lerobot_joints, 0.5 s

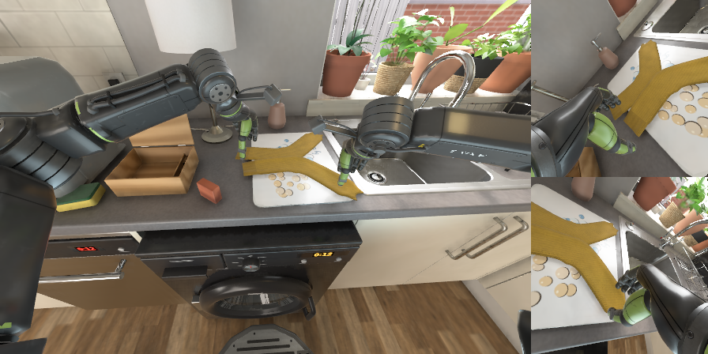R joints 116 54 -101 124 -109 92 -89, 455 -232 69, 1 -1 -100, 91 -40 1, 40, tips 15 20 124, 21 74 126, 4 75 125, -12 76 122, -28 77 109. L joints 103 24 -81 92 73 -80 53, 543 21 114, 1 0 -100, -96 29 -1, 80, tips 15 1 124, 21 -93 126, 4 -95 125, -12 -95 122, -28 -96 107. Torso joints 320. Base. Head -3 42. Camera 106 -6 386, 74 -4 -67, -5 -100 0
{"right_j1.pos": 116.2, "right_j2.pos": 54.3, "right_j3.pos": -100.6, "right_j4.pos": 123.5, "right_j5.pos": -109.1, "right_j6.pos": 91.9, "right_j7.pos": -89.1, "right_grip.pos": 42, "right_thumb_x.pos": 15.2, "right_thumb_y.pos": 19.6, "right_thumb_z.pos": 124.5, "right_index_x.pos": 21.0, "right_index_y.pos": 74.4, "right_index_z.pos": 125.6, "right_middle_x.pos": 4.1, "right_middle_y.pos": 74.6, "right_middle_z.pos": 125.1, "right_ring_x.pos": -12.4, "right_ring_y.pos": 75.5, "right_ring_z.pos": 121.8, "right_little_x.pos": -27.6, "right_little_y.pos": 77.3, "right_little_z.pos": 109.4, "left_j1.pos": 102.8, "left_j2.pos": 23.6, "left_j3.pos": -81.1, "left_j4.pos": 91.6, "left_j5.pos": 72.7, "left_j6.pos": -80.3, "left_j7.pos": 52.6, "left_grip.pos": 84, "left_thumb_x.pos": 15.2, "left_thumb_y.pos": 1.2, "left_thumb_z.pos": 124.4, "left_index_x.pos": 21.0, "left_index_y.pos": -93.3, "left_index_z.pos": 125.6, "left_middle_x.pos": 4.0, "left_middle_y.pos": -95.0, "left_middle_z.pos": 125.3, "left_ring_x.pos": -12.5, "left_ring_y.pos": -95.5, "left_ring_z.pos": 121.6, "left_little_x.pos": -27.9, "left_little_y.pos": -95.8, "left_little_z.pos": 106.6, "t1.pos": 320.3, "forward.pos": 0.0, "left.pos": 0.0, "turn_left.pos": 0.0, "pan.pos": -3.1, "tilt.pos": 42.0}

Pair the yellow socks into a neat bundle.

{"right_j1.pos": 113.5, "right_j2.pos": 54.0, "right_j3.pos": -102.3, "right_j4.pos": 125.1, "right_j5.pos": -113.9, "right_j6.pos": 90.7, "right_j7.pos": -85.9, "right_grip.pos": 42, "right_thumb_x.pos": 15.4, "right_thumb_y.pos": 19.2, "right_thumb_z.pos": 124.5, "right_index_x.pos": 20.9, "right_index_y.pos": 74.6, "right_index_z.pos": 125.6, "right_middle_x.pos": 4.1, "right_middle_y.pos": 74.8, "right_middle_z.pos": 125.1, "right_ring_x.pos": -12.5, "right_ring_y.pos": 75.3, "right_ring_z.pos": 121.7, "right_little_x.pos": -27.6, "right_little_y.pos": 76.8, "right_little_z.pos": 109.5, "left_j1.pos": 97.3, "left_j2.pos": 20.5, "left_j3.pos": -85.9, "left_j4.pos": 91.9, "left_j5.pos": 64.2, "left_j6.pos": -74.5, "left_j7.pos": 58.9, "left_grip.pos": 53, "left_thumb_x.pos": 15.2, "left_thumb_y.pos": -13.0, "left_thumb_z.pos": 124.5, "left_index_x.pos": 21.0, "left_index_y.pos": -81.6, "left_index_z.pos": 125.6, "left_middle_x.pos": 4.1, "left_middle_y.pos": -82.4, "left_middle_z.pos": 125.3, "left_ring_x.pos": -12.5, "left_ring_y.pos": -78.7, "left_ring_z.pos": 121.6, "left_little_x.pos": -27.6, "left_little_y.pos": -79.9, "left_little_z.pos": 109.0, "t1.pos": 319.1, "forward.pos": -0.1, "left.pos": 0.1, "turn_left.pos": 0.0, "pan.pos": -3.0, "tilt.pos": 42.0}
